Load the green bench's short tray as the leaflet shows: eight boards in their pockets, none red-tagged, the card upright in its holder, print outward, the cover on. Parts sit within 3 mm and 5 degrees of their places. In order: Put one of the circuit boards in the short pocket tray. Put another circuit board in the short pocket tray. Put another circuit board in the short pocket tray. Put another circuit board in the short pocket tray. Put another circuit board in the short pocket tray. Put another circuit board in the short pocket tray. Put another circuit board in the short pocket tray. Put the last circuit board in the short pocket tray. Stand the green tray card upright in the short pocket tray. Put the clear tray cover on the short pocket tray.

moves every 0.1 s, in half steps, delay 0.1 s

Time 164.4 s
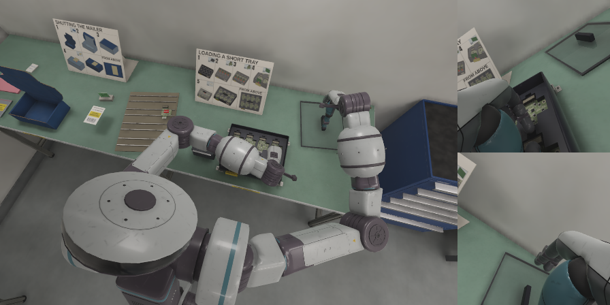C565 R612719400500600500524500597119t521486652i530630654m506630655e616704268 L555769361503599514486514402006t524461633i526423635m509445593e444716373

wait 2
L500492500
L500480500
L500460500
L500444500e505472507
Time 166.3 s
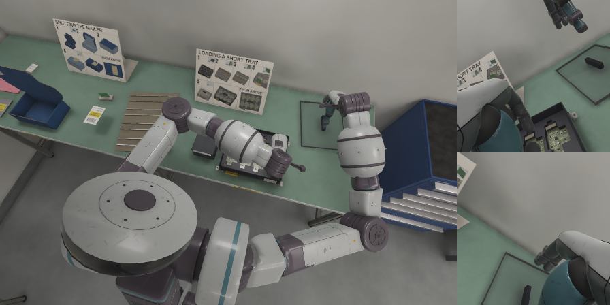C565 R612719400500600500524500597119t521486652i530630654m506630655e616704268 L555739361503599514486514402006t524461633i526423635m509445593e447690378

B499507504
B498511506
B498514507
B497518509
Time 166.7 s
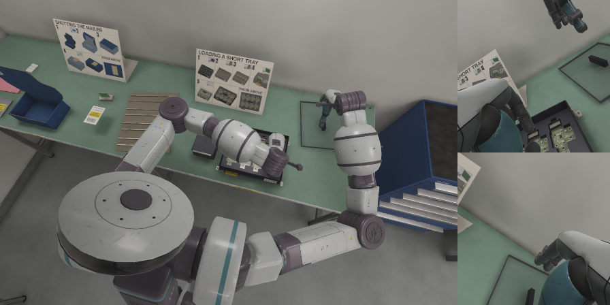C565 R607719403500600500523500597119t521486652i530630654m506630655e614704270 L551739362503599514487514402006t524461633i526423635m509445593e443690378

B497521511
B496524513
B496527514
B495530516
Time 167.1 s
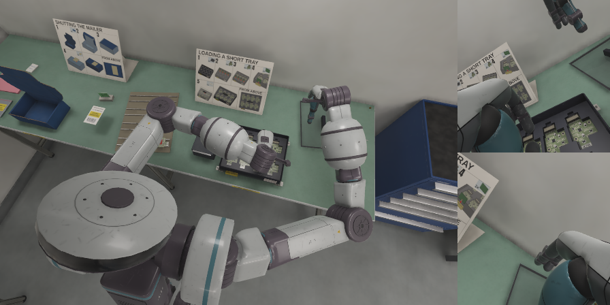C565 R593719408500600500520500598119t521486652i530630654m506630655e605704276 L538739366503599514491514401006t524461633i526423635m509445593e431690379

B495532517
B494534518
B494537519
B494539521
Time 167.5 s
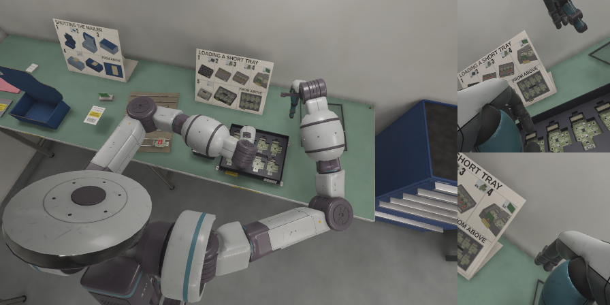C565 R572719416500600500515500599119t521486652i530630654m506630655e590704284 L519739372502599514495514401006t524461633i526423635m509445593e412690379

B494540521
B493541522
B493542522
B493542523
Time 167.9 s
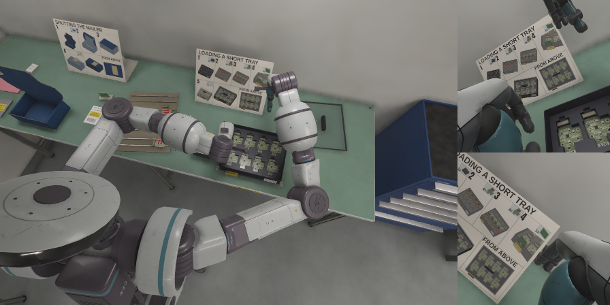C565 R544719425500600499509501600119t521486652i530630654m506630655e571704293 L494739377501599514501514401006t524461633i526423635m509445593e388690378

B493542522
B493542522
B493542522
B493541522
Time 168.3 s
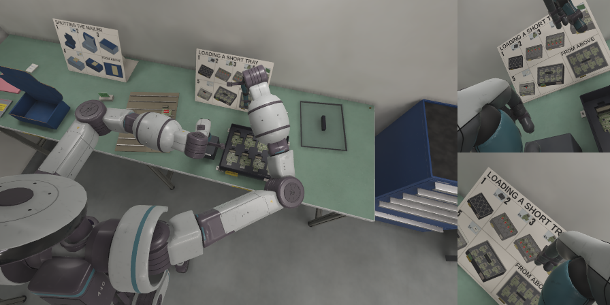C565 R516719432500600499503501600119t521486652i530630654m506630655e550704302 L468739381500599514507514401006t524461633i526423635m509445593e362690375

B493540522
B494539521
B494537519
B495535518
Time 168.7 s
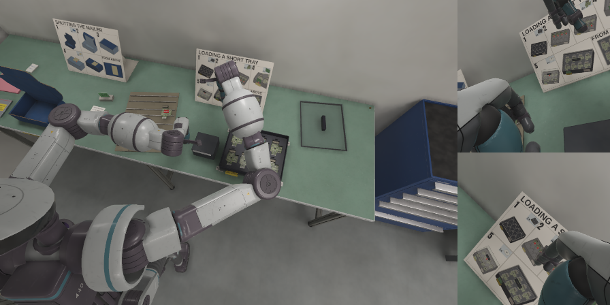C565 R488719436500600500497500600119t521486652i530630654m506630655e530704310 L444739383500599514513514402006t524461633i526423635m509445593e337690371

B495532517
B495530516
B496527514
B496524513
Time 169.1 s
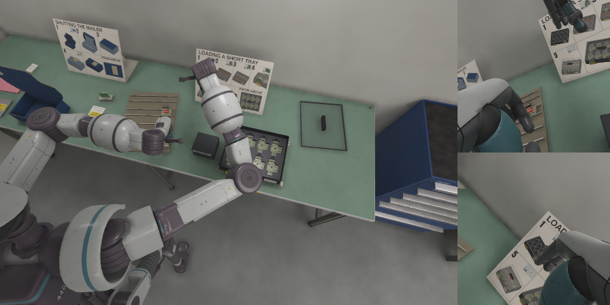C565 R466719439500600499493501600119t521486652i530630654m506630655e513704315 L424739384499599514518514403006t524461633i526423635m509445593e318690367

B497521511
B497517509
B498514507
B499510506
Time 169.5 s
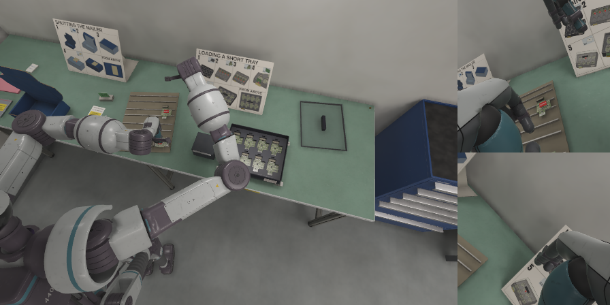C565 R452719440500600500490500599119t521486652i530630654m506630655e502704318 L412739384499599514521514403006t524461633i526423635m509445593e305690363

B499507504
hold
hold
hold
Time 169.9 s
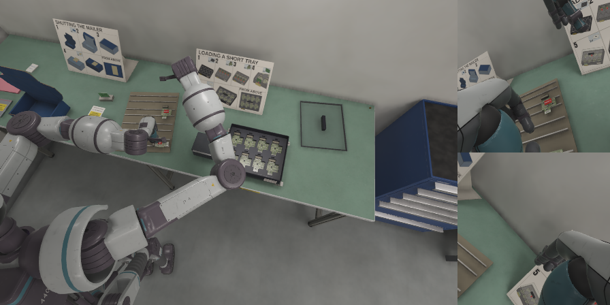C565 R447719441500600500489500599119t521486652i530630654m506630655e498704319 L408739384498599514522514403006t524461633i526423635m509445593e300690362

hold
hold
hold
hold
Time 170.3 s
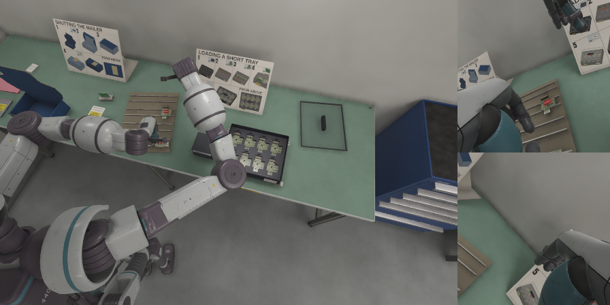C565 R448719441500600500489500599119t521486652i530630654m506630655e498704318 L408739384498599514522514403006t524461633i526423635m509445593e301690362

hold
hold
Rm500499500
Ri498500500m500485501
Ri495500500m500447484
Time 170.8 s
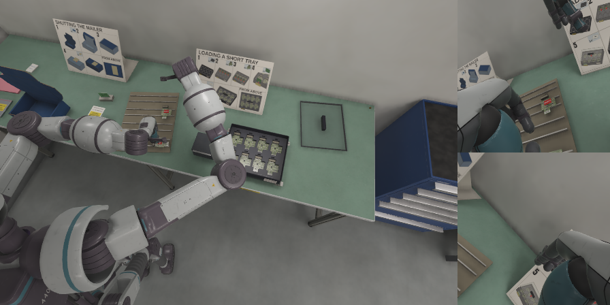C565 R448719441500600500489500599119t521486652i530630654m506630654e498704318 L408739384498599514522514403006t524461633i526423635m509445593e301690362

Ri493500499m502431455
Ri494500499m503448446
Rm502479462
hold
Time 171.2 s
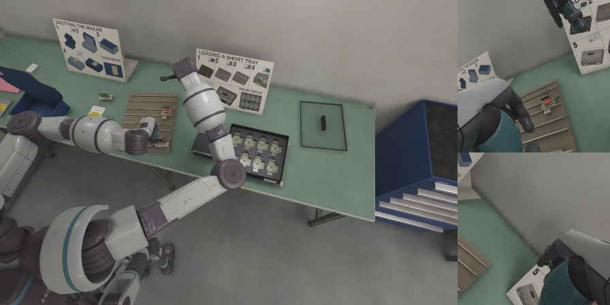C565 R448719441500600500489500599088t521486652i523629653m508559613e498704319 L408739384498599514522514403006t524461633i526423635m509445593e301690362

Rm500498492
Rm500500494
hold
hold
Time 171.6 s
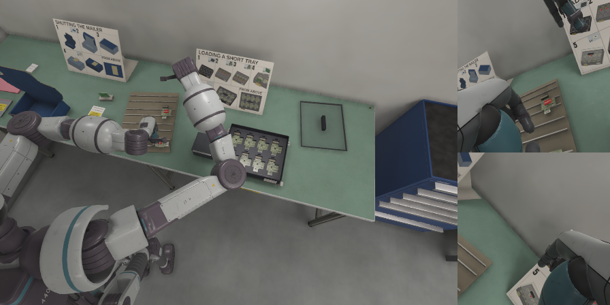C565 R448719441500600500489500599085t521486652i522629653m508554594e498704319 L408739384498599514522514403006t524461633i526423635m509445593e301690362

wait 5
R488502502500496500500t500501500i500492502 L488500502
R470504505502492499500t500505501i500488502 L471500508
R440512511502482499500t500508501i500487501 L440500518497500499500e439476503
R413518517502474499500t500509501i500489500 L415500523496500499500e410456503
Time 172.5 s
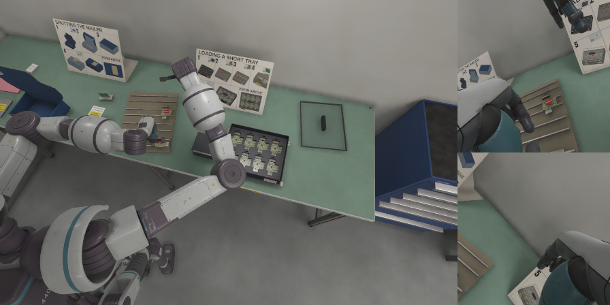C565 R445719441500600500486500599080t522488652i522622654m508555593e497705319 L406739384498599514522514403006t524461633i526423635m509445593e298691362

R389524522504468501500t500510500i500490500 L390496530496500499500e386458497
R374528523504464501500t500510500i500490500 L376498533494500500500e373482489
R368528523506460498500t500511500i500494500 L370496535494500500500e363492480
R366530524506460498500t500511500i500495500 L370498535494500500500e366494472
